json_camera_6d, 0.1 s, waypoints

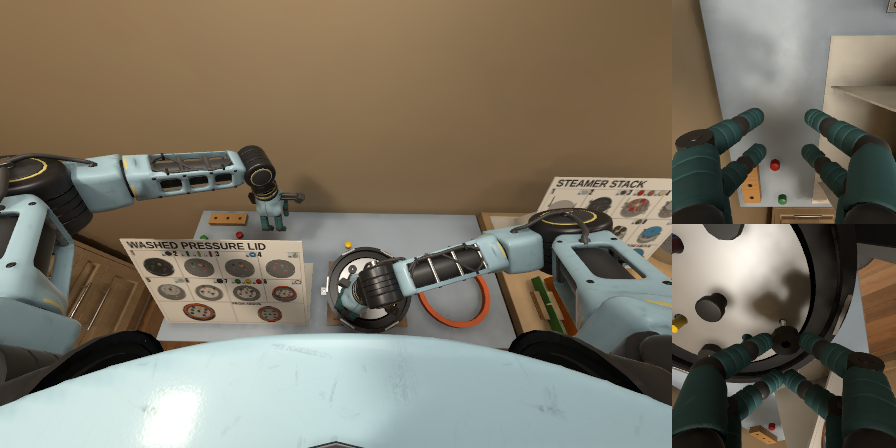R 32 195 598, -22 39 90, -44 78 -44, 20, tips 18 -16 131, 19 20 131, -19 6 128, -19 -8 128. L -171 -12 667, 0 49 87, -3 87 -49, 34, tips 18 25 131, 19 -25 131, -19 -25 131, -19 25 131. Base. Head 0 60. Camera 730, 0 -49 -87
{"right": {"position": [0.032, 0.195, 0.598], "rotation": [0.870, 0.492, -0.003, -0.443, 0.781, -0.441], "gripper": 0.020, "thumb": [0.018, -0.016, 0.131], "index": [0.019, 0.020, 0.131], "middle": [-0.019, 0.006, 0.128], "ring": [-0.019, -0.008, 0.128]}, "left": {"position": [-0.171, -0.012, 0.667], "rotation": [1.000, 0.027, -0.012, -0.029, 0.869, -0.493], "gripper": 0.034, "thumb": [0.018, 0.025, 0.131], "index": [0.019, -0.025, 0.131], "middle": [-0.019, -0.025, 0.131], "ring": [-0.019, 0.025, 0.131]}, "base": [0.000, 0.000, 0.000], "head": [-0.001, 1.052]}

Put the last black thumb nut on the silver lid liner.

{"right": {"position": [0.033, 0.199, 0.601], "rotation": [0.871, 0.491, -0.004, -0.442, 0.780, -0.444], "gripper": 0.006, "thumb": [0.018, -0.008, 0.128], "index": [0.019, 0.005, 0.126], "middle": [-0.019, 0.003, 0.126], "ring": [-0.019, -0.005, 0.126]}, "left": {"position": [-0.171, -0.012, 0.667], "rotation": [1.000, 0.027, -0.011, -0.029, 0.869, -0.493], "gripper": 0.035, "thumb": [0.018, 0.026, 0.131], "index": [0.019, -0.025, 0.131], "middle": [-0.019, -0.024, 0.131], "ring": [-0.019, 0.025, 0.131]}, "base": [0.000, 0.000, 0.001], "head": [0.002, 1.045]}
